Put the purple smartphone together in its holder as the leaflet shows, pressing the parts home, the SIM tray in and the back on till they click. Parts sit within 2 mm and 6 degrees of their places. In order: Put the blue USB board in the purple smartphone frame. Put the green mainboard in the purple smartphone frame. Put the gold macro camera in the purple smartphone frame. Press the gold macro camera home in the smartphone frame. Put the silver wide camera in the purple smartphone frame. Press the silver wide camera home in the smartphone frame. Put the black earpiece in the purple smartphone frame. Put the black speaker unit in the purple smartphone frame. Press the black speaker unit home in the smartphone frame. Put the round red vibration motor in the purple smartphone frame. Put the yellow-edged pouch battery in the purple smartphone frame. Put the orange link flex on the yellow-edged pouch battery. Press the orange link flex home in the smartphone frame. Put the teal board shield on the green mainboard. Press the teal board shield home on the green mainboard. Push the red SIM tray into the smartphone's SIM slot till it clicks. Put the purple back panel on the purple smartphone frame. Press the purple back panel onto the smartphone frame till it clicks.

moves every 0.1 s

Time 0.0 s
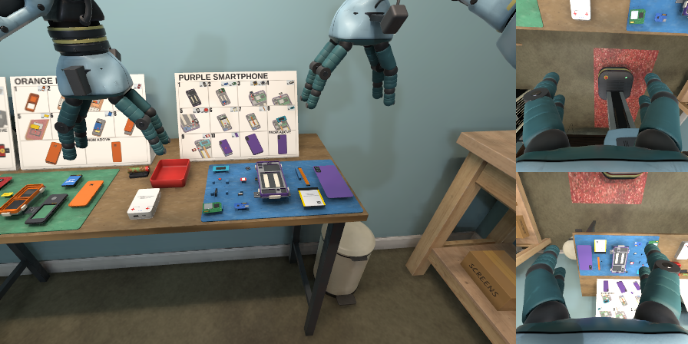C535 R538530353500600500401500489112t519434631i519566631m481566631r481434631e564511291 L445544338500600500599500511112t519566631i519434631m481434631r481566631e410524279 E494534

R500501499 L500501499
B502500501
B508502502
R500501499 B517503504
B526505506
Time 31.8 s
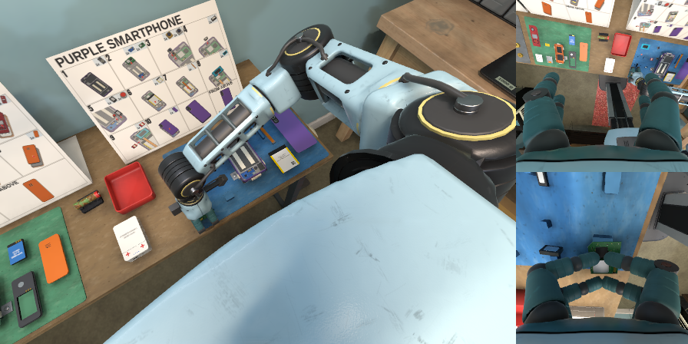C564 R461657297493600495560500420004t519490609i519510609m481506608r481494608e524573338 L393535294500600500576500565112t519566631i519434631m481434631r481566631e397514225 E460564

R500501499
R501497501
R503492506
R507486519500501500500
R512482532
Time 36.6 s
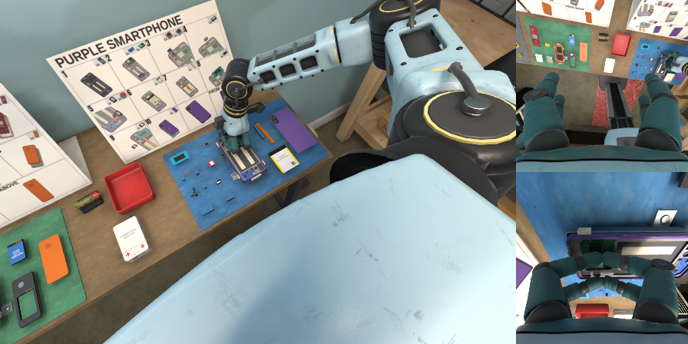C564 R481650347482598489553500415000t519494609i519507609m481507609r481494609e558561342 L393535294500600500576500565112t519566631i519434631m481434631r481566631e397514225 E460564

R500502498t500503497i500495496m500494496r500506496
hold
R500502499
hold
R500500499t500502499
R500497498
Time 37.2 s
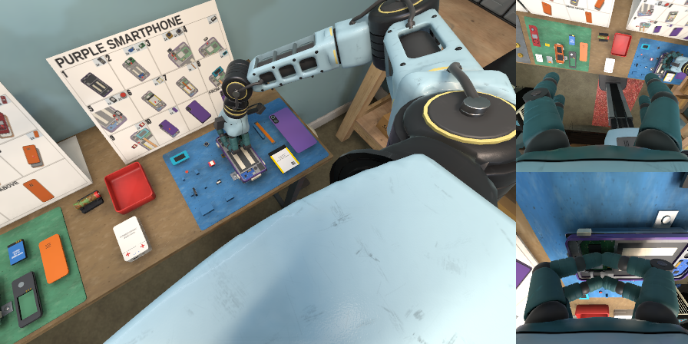C564 R481650347483598489553500415000t519494608i519506608m481506609r481495609e557561342 L393535294500600500576500565112t519566631i519434631m481434631r481566631e397514225 E460564

R500495498
R500494498
R500493499
R500493499
hold
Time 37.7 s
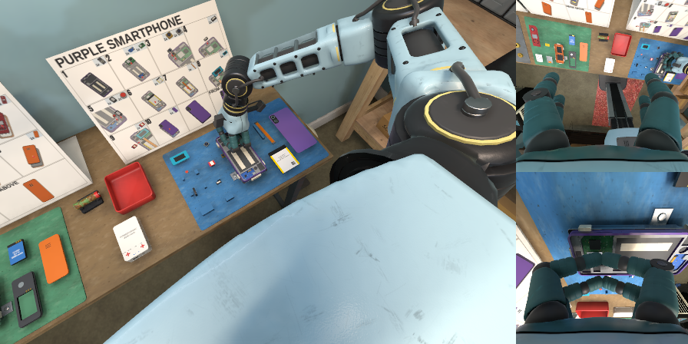C564 R481647347482598489553500415000t519494608i519506608m481506609r481495609e558560342 L393535294500600500576500565112t519566631i519434631m481434631r481566631e397514225 E460564

hold
hold
R499491495498495499500i500496498
R498483491494489497500t500497502i500502501m500501501r500499501
R497481487489479494500t500485507i500515507m500515506r500485506
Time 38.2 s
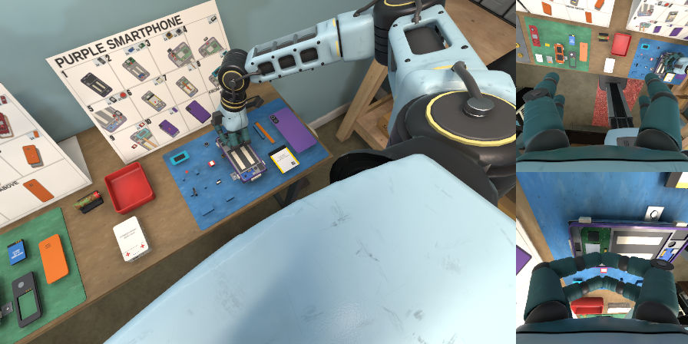C564 R480644346484598485558497418000t519494609i519506608m481506609r481494609e558559342 L393535294500600500576500565112t519566631i519434631m481434631r481566631e397514225 E460564

R496487485484470490500t500476508i500525509m500524508r500473508
R494493483481463487500t500478507i500525507m500525507r500474507e450505505
R493497482480460484500t500484503e435507502
R493500482482459482500i500509501
R493503482484459481500m500504500
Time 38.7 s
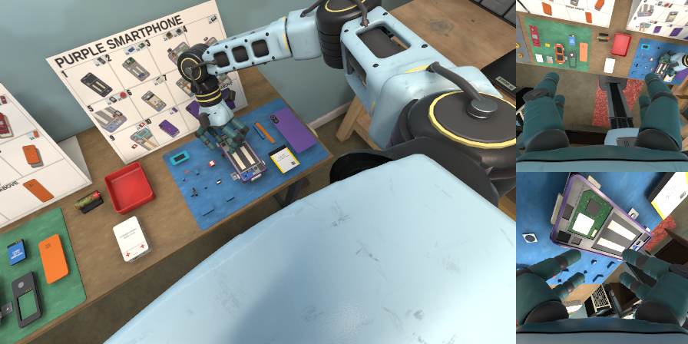C564 R479641339520589460587465464049t519467617i519532617m481532617r481467617e537561343 L393535294500600500576500565112t519566631i519434631m481434631r481566631e397514225 E460564

R494510481488463482500
R496517482491468484500
R502518489495478488500
R508514497499487493500
R509508501
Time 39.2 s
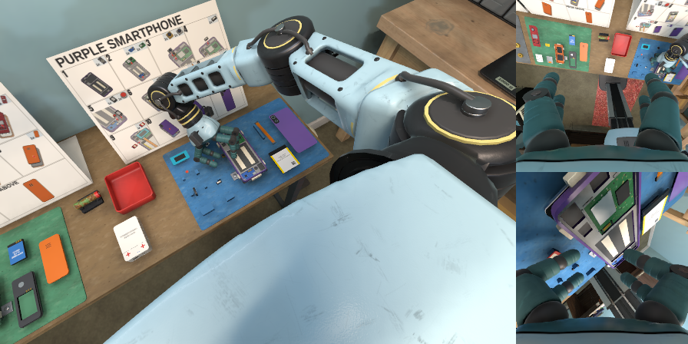C564 R480646334556575465582444510052t519466617i519534617m481534617r481466617e515568336 L394535294500600500576500565112t519566631i519434631m481434631r481566631e397514225 E460564

hold
R502501499
R501500498500500500500
hold
hold
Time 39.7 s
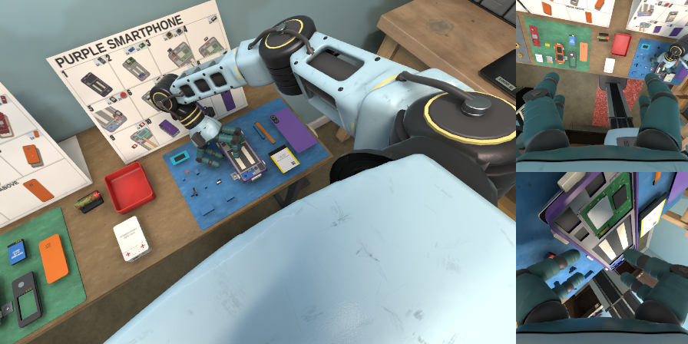C564 R481646334556575465582444510052t519466617i519534617m481534617r481466617e515568336 L393535294500600500576500565112t519566631i519434631m481434631r481566631e397514225 E460564

R500505499
R500509499
R503511502
R506509504
R507506505
